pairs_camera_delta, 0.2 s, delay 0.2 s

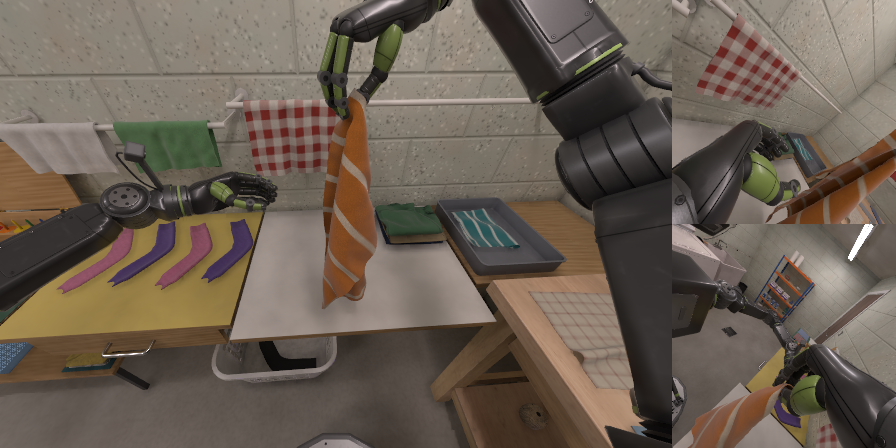R 18 -157 309, -23 79 57, -92 2 -39, 0, tips 14 45 121, 22 55 125, 4 56 124, -12 52 122, -27 54 109. L -144 -56 464, 96 27 2, -17 64 -75, 43, tips 15 -18 125, 21 -75 125, 4 -75 125, -13 -76 122, -27 -78 110. Base. Head 0 40. Camera 599, 0 -76 -65

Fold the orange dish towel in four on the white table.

R: position x=+0 y=+0 z=+0 thumb thumb_x=+3 thumb_y=+10 thumb_z=-4 index index_x=-1 index_y=-9 index_z=-4 middle middle_x=+0 middle_y=-2 middle_z=-1 ring ring_x=+0 ring_y=+1 ring_z=+0 little little_x=+0 little_y=+0 little_z=+0 | L: position x=+0 y=+0 z=+0 thumb thumb_x=+0 thumb_y=+1 thumb_z=+0 index index_x=+0 index_y=-1 index_z=+0 middle middle_x=+0 middle_y=+0 middle_z=+0 ring ring_x=+0 ring_y=-1 ring_z=+0 little little_x=+0 little_y=-1 little_z=+0 | base forward=+0 left=+0 turn_left=+0.0
